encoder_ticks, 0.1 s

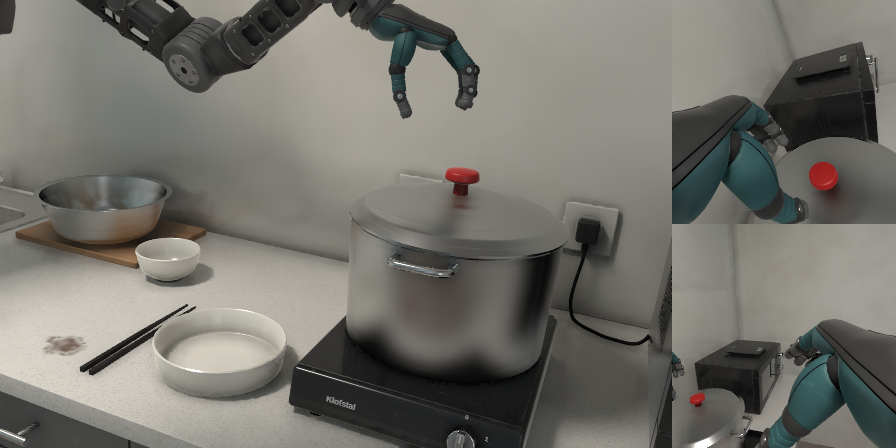R joints 41 46 -26 121 -134 57 -121, 588 -144 514, 36 61 -71, 91 -7 40, 96, tips 15 -12 123, 21 106 124, 4 106 125, -13 107 122. L joints 53 13 -29 75 2 -79 57, 759 201 381, 29 -11 -95, -83 -52 -20, 65, tips 15 -6 124, 21 -87 125, 4 -86 125, -12 -87 122. Torso joints 555. Camera 1001 -651 501, -38 87 -32, 91 42 6
2511,2575,1755,3424,524,2701,673,96,15,-12,123,21,106,124,4,106,125,-13,107,122,2653,2198,1724,2905,2070,1150,2692,65,15,-6,124,21,-87,125,4,-86,125,-12,-87,122,555

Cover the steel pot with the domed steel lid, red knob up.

2510,2575,1755,3424,523,2701,673,96,15,-12,123,21,106,124,4,106,125,-13,107,122,2653,2218,1729,2968,2088,1094,2684,65,15,-7,124,21,-86,125,4,-87,125,-13,-86,121,556
